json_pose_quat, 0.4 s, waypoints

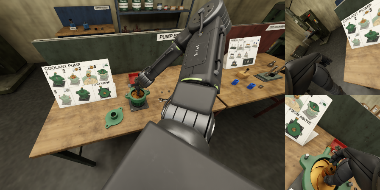R 389 -429 131, 9 9 -99, 71 -70 0, 35, tips 12 14 105, 21 62 105, 5 61 105, -8 34 49, -18 34 44. L 559 102 305, 0 0 -100, -100 0 0, 81, tips 13 10 103, 18 -89 104, 3 -90 105, -11 -90 102, -24 -88 86. Base. Head -56 48. Camera 98 -67 599, 38 -56 -74, -83 -56 0
{"right": {"position": [0.389, -0.429, 0.131], "rotation": [0.023, -0.921, -0.383, -0.058], "gripper": 0.035, "thumb": [0.012, 0.014, 0.105], "index": [0.021, 0.062, 0.105], "middle": [0.005, 0.061, 0.105], "ring": [-0.008, 0.034, 0.049], "little": [-0.018, 0.034, 0.044]}, "left": {"position": [0.559, 0.102, 0.305], "rotation": [0.000, 0.707, -0.707, -0.001], "gripper": 0.081, "thumb": [0.013, 0.010, 0.103], "index": [0.018, -0.089, 0.104], "middle": [0.003, -0.090, 0.105], "ring": [-0.011, -0.090, 0.102], "little": [-0.024, -0.088, 0.086]}, "base": [0.000, 0.000, 0.000], "head": [-0.970, 0.830]}

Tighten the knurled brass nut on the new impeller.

{"right": {"position": [0.388, -0.428, 0.133], "rotation": [0.004, -0.633, -0.774, -0.006], "gripper": 0.039, "thumb": [0.013, 0.014, 0.105], "index": [0.020, 0.065, 0.106], "middle": [0.005, 0.065, 0.105], "ring": [-0.008, 0.033, 0.054], "little": [-0.018, 0.033, 0.049]}, "left": {"position": [0.559, 0.103, 0.305]}, "base": [0.000, 0.000, 0.001], "head": [-0.969, 0.830]}
